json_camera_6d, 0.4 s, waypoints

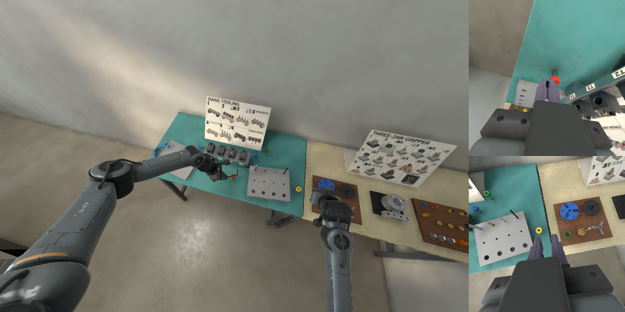R 380 164 705, 26 -8 96, 95 20 -24, 20. L -58 122 899, 41 43 80, -6 -87 49, 6. Base. Head 15 60. Camera 1795, 0 -51 -86
{"right": {"position": [0.380, 0.164, 0.705], "rotation": [0.171, -0.977, -0.128, 0.950, 0.198, -0.243], "gripper": 0.020}, "left": {"position": [-0.058, 0.122, 0.899], "rotation": [-0.908, 0.250, 0.336, -0.057, -0.868, 0.494], "gripper": 0.006}, "base": [0.000, 0.000, 0.000], "head": [0.260, 1.039]}

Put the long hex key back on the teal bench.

{"right": {"position": [0.380, 0.164, 0.705], "rotation": [0.171, -0.977, -0.128, 0.950, 0.198, -0.243], "gripper": 0.020}, "left": {"position": [-0.145, 0.124, 0.932], "rotation": [-0.938, -0.183, 0.293, 0.303, -0.843, 0.444], "gripper": 0.000}, "base": [0.000, 0.000, 0.000], "head": [0.259, 1.039]}
